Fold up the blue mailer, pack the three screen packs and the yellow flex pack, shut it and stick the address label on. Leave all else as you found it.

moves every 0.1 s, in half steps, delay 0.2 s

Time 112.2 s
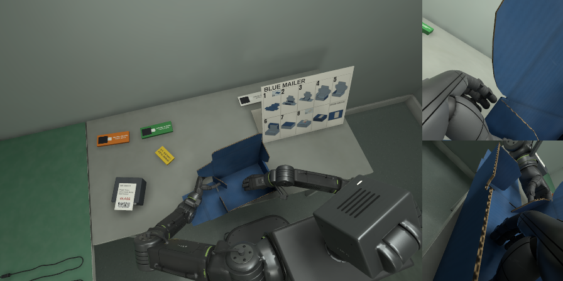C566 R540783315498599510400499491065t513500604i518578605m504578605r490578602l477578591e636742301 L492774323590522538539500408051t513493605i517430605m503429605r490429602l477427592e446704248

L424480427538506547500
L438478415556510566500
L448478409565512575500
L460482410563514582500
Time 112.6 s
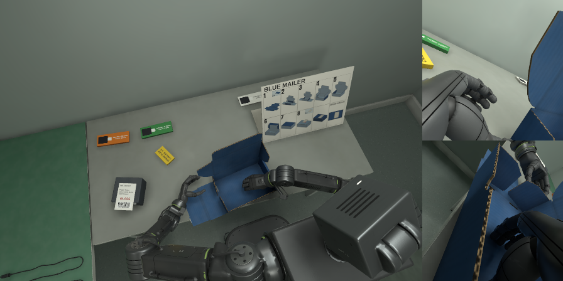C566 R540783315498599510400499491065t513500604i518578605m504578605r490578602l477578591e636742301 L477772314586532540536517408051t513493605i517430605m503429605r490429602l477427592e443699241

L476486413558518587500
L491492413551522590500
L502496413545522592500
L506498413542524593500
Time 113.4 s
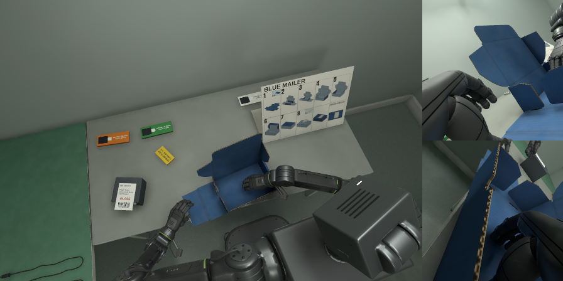C566 R540783315498599510400499491065t512500604i517578605m504578605r490578602l477578591e636742301 L469771283539572558464570438051t513493605i517430605m503429605r490429602l477427592e442687223

L530590468
L528566521
L531538556
L527498556
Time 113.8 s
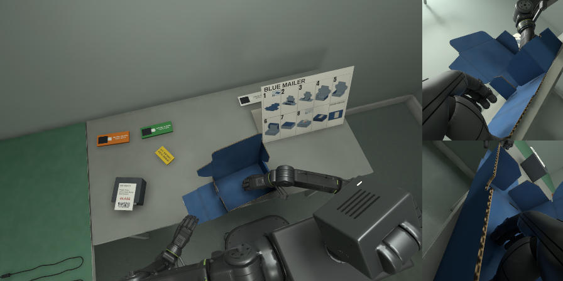C566 R540783315498599510400499491065t512500604i517578605m504578605r490578602l477578591e636742301 L473784275532571562461570440051t513493605i517430605m503429605r490429602l477427592e444698227

L517468536
L507448517
L503442507t500499500
L496448521500506500500
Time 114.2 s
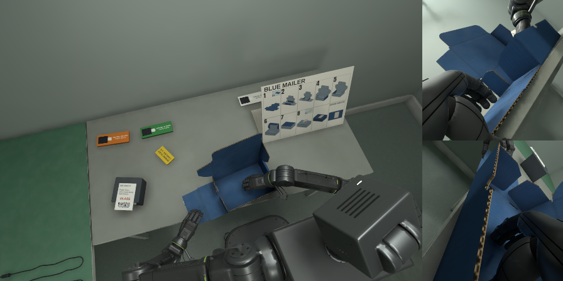C566 R540783315498599510400499491066t512500604i517578605m504578605r490578602l477578591e636742301 L477784282531572562461569440051t513493605i517430605m503429605r490429602l477427592e444696228

L488456541498512501500
L481466559498516501500
L478472569496518501500
L477478572497520503500t500498500
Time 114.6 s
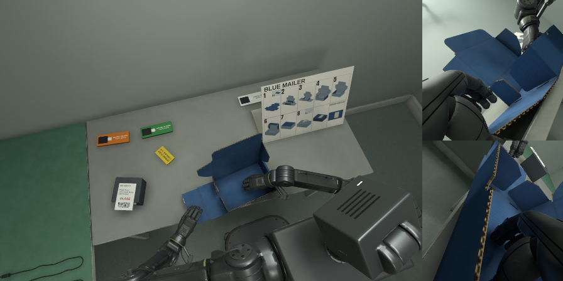C566 R540783315498599510400499491065t512500604i517578605m504578605r490578602l477578591e636742301 L476775286533572560458569441051t513493605i517430605m503429605r490429602l477427592e442690226

L479480571497520503500
L483486554499516503500
L491490532
hold
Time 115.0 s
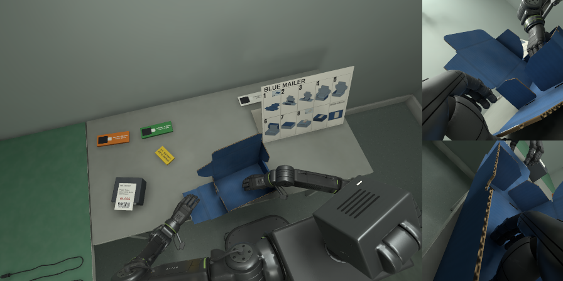C566 R540783315498599510400499491066t512500604i517578605m504578605r490578602l477578591e636742301 L473772297539574555451567445051t513492604i517430605m503429605r490429602l477427592e442690230

hold
hold
L503484514490492480500t499500500i500498500m500498500r500498500l500498500
L504470526482486460500t499507500i500492500m500493500r500492500l500493498
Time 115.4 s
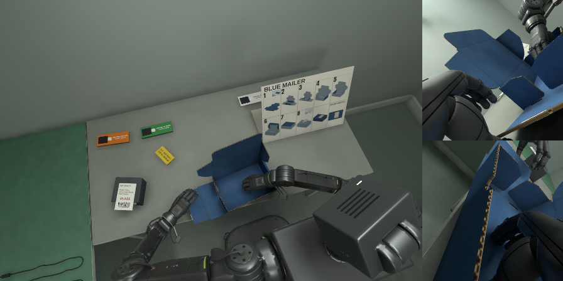C566 R540783315498599510400499491066t512500604i517578605m504578605r490578602l477578591e636742301 L472771300540574554449567446051t513492604i517430605m503429605r490429602l477427592e442690230

L502464532475482443500t499514500i500487500m500487500r500487500l500490496
L496468527473480438500t500518498i500487500m500484500r500487500l501491496e499504518
L489476522472480436500t501517496m500487500
L487482520470478435500t502512496i500494499m500493500r500495500l500494497
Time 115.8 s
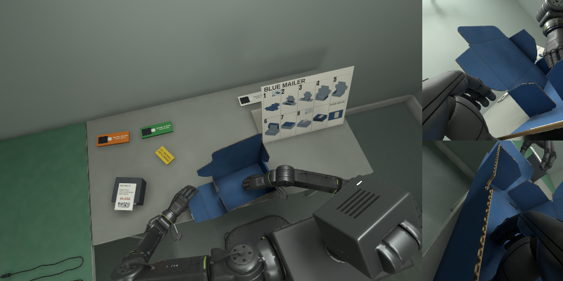C566 R540783315498599510400499491066t512500604i517578605m504578605r490578602l477578591e636742301 L472767303552569550468570436071t511503605i518419606m503420605r490419602l477421590e441690232

L487492522461478436500t502507497r500495500l499495497
L491502525452478435500t502502498
L494508528446478435500t501499500r500498500
L497512529442480435500t501495502
